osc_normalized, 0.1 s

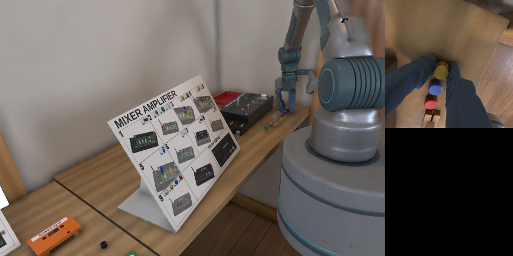R 314 -448 813, -10 0 -99, -99 1 10, 23. Base. Camera -46 691 1282, 58 -69 -43, -78 -62 -7

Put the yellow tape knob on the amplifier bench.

[0.005, 0.004, -0.003, 0.000, 0.000, 0.000, 0.20, 0.000, 0.000, 0.000]
